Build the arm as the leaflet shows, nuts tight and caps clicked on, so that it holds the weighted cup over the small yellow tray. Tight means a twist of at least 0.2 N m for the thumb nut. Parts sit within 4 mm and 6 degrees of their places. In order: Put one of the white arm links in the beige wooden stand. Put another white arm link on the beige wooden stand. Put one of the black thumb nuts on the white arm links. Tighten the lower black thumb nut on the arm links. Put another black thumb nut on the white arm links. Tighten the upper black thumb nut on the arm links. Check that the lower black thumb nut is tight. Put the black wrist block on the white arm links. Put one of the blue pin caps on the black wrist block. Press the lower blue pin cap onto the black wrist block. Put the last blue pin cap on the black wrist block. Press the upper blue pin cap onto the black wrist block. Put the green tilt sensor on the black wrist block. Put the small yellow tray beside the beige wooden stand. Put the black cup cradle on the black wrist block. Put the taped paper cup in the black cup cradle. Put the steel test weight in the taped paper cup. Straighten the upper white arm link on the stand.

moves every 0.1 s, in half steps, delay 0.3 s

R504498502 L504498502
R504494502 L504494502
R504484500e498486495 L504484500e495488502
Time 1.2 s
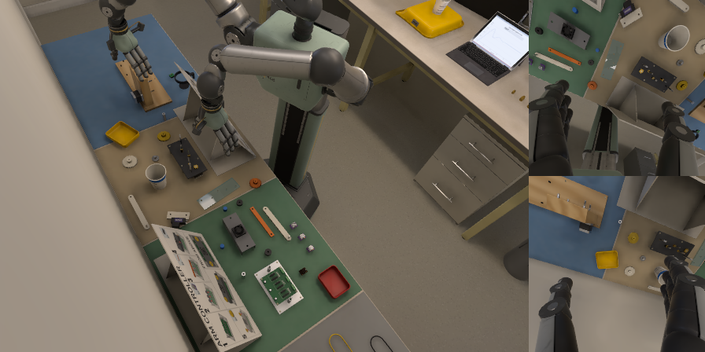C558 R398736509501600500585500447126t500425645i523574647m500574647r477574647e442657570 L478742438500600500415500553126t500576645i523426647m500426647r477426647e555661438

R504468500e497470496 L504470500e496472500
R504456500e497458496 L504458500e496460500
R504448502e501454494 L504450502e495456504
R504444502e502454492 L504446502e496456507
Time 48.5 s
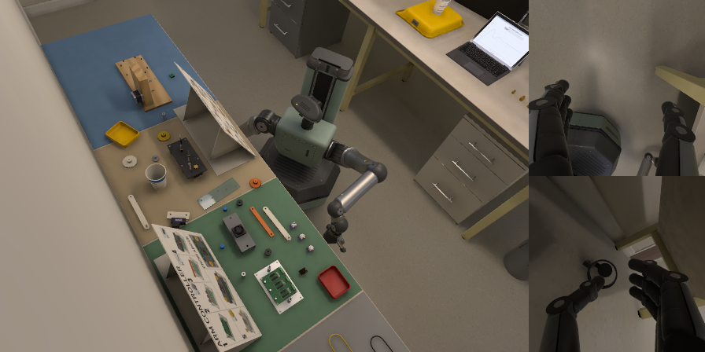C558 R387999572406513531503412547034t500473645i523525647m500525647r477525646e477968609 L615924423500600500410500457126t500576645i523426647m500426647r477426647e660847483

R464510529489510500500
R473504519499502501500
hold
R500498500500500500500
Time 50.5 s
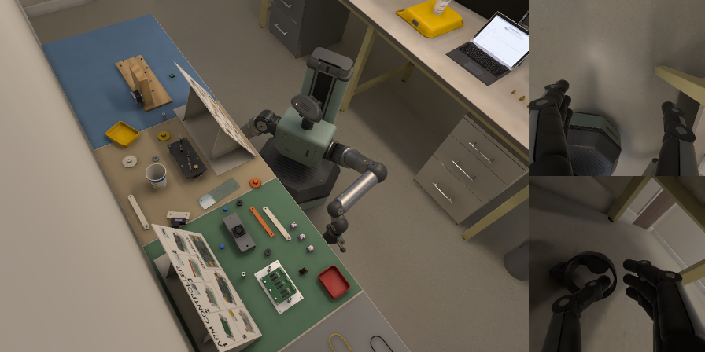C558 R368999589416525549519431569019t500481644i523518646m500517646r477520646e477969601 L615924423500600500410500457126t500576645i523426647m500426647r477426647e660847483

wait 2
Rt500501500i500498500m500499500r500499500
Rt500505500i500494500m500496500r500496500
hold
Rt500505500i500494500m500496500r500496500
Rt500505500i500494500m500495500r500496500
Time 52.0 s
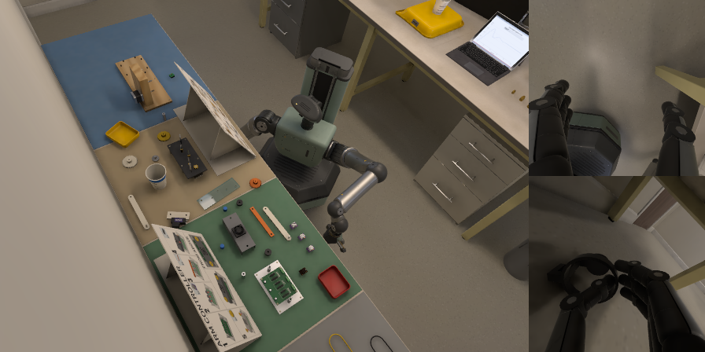C558 R367999590416525548519431570003t500489645i523506646m500509647r477511646e477969601 L615924423500600500410500457126t500576645i523426647m500426647r477426647e660847483

Rt500513493i500494497m500492496r500496497
Rt500517491i500492496m500490495r500494496
R500496500t500518491i500491496m500488495r500493497
R500492500t500521489i500489495m500485494r500493497
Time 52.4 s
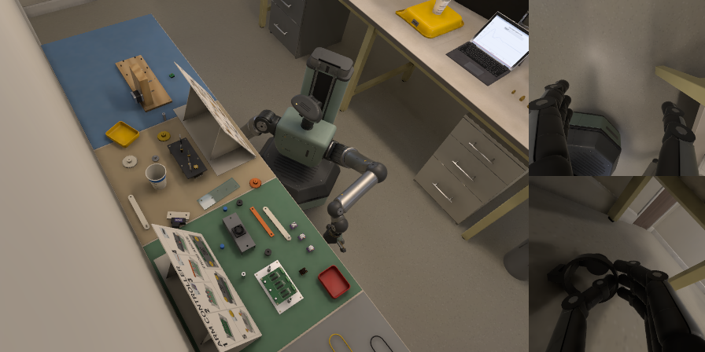C558 R367999590416525548519431570001t500490645i523505646m500509647r477506646e477969601 L615924423500600500410500457126t500576645i523426647m500426647r477426647e660847483

R500486500t500521488m500485493
R500478500m500484493r500492496
R500474500r500491496
R500474500
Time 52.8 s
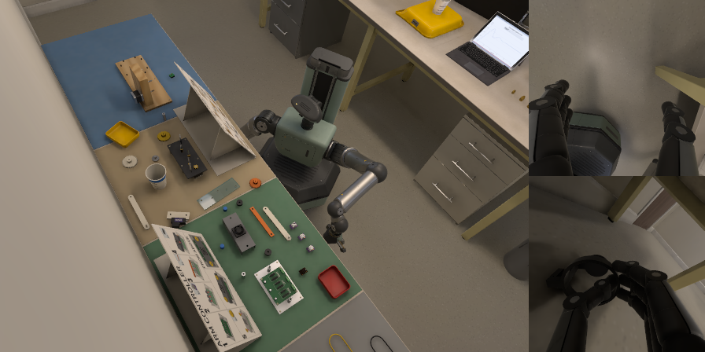C558 R367999590416525549519431570000t500494644i523503645m500508647r477504645e477969601 L615924423500600500410500457126t500576645i523426647m500426647r477426647e660847483

R500478500
R500482500
R501486501
hold
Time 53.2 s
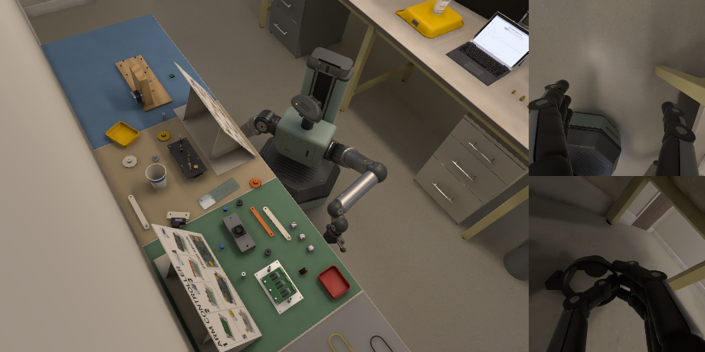C558 R367999590416526548519431570000t500494644i523502645m500508647r477504645e476968605 L615924423500600500410500457126t500576645i523426647m500426647r477426647e660847483

hold
hold
R506492511499502501500
R512488525496502501500
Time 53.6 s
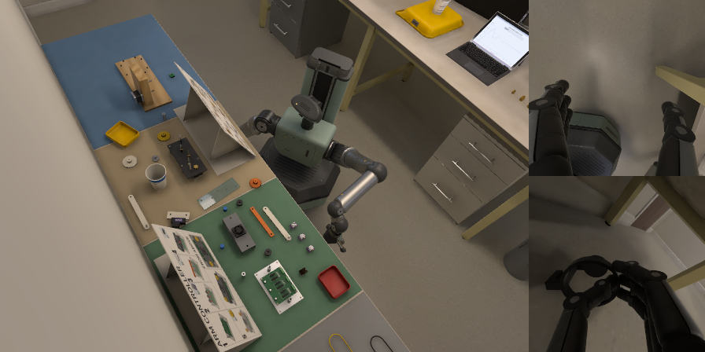C558 R367999590416526548519431570000t500494644i523502645m500508647r477504645e475967606 L615924423500600500410500457126t500576645i523426647m500426647r477426647e660847483

R515488534494502503500
R515488534496502504500
R515490531497502503500e501492537
R515488534496502501500
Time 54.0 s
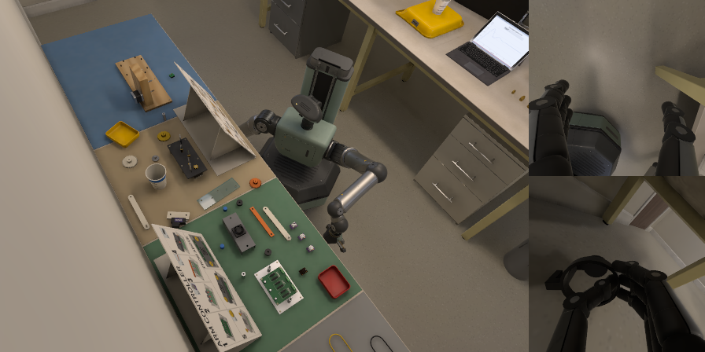C558 R369999592417526549520432570000t500494644i523502645m500508647r477504645e476967610 L615924423500600500410500457126t500576645i523426647m500426647r477426647e660847483

R518486539496502501500
R521484545497502503500
R524482553496504504500
R526482562493506504500e511480558
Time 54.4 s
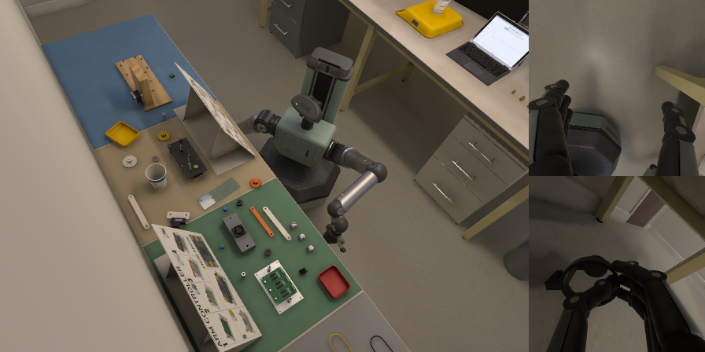C558 R372999601417526549522435573000t500494644i523502645m500508647r477504645e477966619 L615924423500600500410500457126t500576645i523426647m500426647r477426647e660847483

R532482570493506504500e514476566
R534480572494504506500e518474568
R534482566496504504500e519476560
R531484560496504504500i500491496m500483492r500490495e519478552
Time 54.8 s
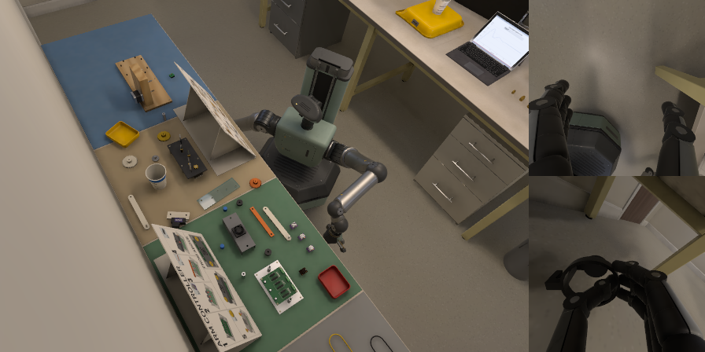C558 R377999611418526550526438574000t500494644i523502645m500508647r477504645e479963631 L615924423500600500410500457126t500576645i523426647m500426647r477426647e660847483

R528488555496504504500e519480544
R525490549496504504500
R523492545497504503500
R526494545
